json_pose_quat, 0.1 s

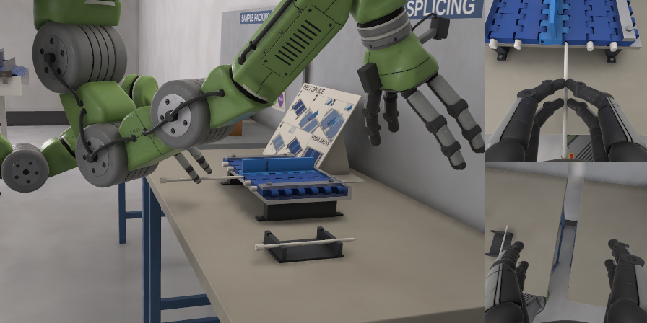R 186 -730 300, 43 -25 -87, -50 -86 0, 126, tips 18 -74 147, 18 74 147, -18 74 147, -18 -74 147. L 531 -117 86, 45 -39 -80, -65 -76 0, 0, tips 19 5 146, 18 -8 146, -18 -10 147, -18 9 147. Base. Camera -545 -909 427, 83 52 -22, 54 -84 4
{"right": {"position": [0.186, -0.730, 0.300], "rotation": [0.067, 0.933, -0.252, 0.249], "gripper": 0.126, "thumb": [0.018, -0.074, 0.147], "index": [0.018, 0.074, 0.147], "middle": [-0.018, 0.074, 0.147], "ring": [-0.018, -0.074, 0.147]}, "left": {"position": [0.531, -0.117, 0.086], "rotation": [0.112, 0.890, -0.330, 0.296], "gripper": 0.000, "thumb": [0.019, 0.005, 0.146], "index": [0.018, -0.008, 0.146], "middle": [-0.018, -0.010, 0.147], "ring": [-0.018, 0.009, 0.147]}, "base": [0.000, 0.000, 0.000]}

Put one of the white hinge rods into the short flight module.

{"right": {"rotation": [0.068, 0.933, -0.252, 0.249]}, "left": {"position": [0.535, -0.120, 0.084], "rotation": [0.111, 0.890, -0.330, 0.295], "thumb": [0.019, 0.003, 0.145], "index": [0.018, -0.004, 0.145], "middle": [-0.018, -0.004, 0.145], "ring": [-0.018, 0.001, 0.145]}}
